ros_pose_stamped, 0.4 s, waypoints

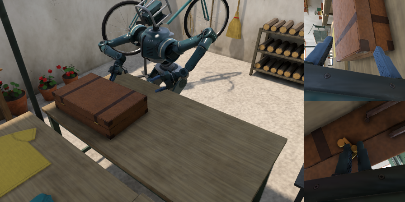R 476 40 91, 69 36 -63, -26 93 24, 12. L 325 404 180, 81 -46 -36, -31 19 -93, 80. Base. Camera 1111 1566 1013, -45 -69 -56, -83 56 -2
right_pose: {position: {x: 0.4756, y: 0.0399, z: 0.0909}, orientation: {x: -0.073, y: 0.899, z: 0.167, w: 0.399}}
right_gripper: {position: 0.0118}
left_pose: {position: {x: 0.3254, y: 0.4038, z: 0.1804}, orientation: {x: -0.411, y: 0.715, z: -0.486, w: 0.288}}
left_gripper: {position: 0.0796}
base: {forward: 0.0000, left: 0.0000, turn_left: 0.000}

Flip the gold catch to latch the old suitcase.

right_pose: {position: {x: 0.4780, y: 0.0320, z: 0.0971}, orientation: {x: -0.073, y: 0.898, z: 0.167, w: 0.401}}
right_gripper: {position: 0.0096}
left_pose: {position: {x: 0.3252, y: 0.4038, z: 0.1805}, orientation: {x: -0.412, y: 0.714, z: -0.487, w: 0.288}}
base: {forward: 0.0000, left: -0.0001, turn_left: 0.000}
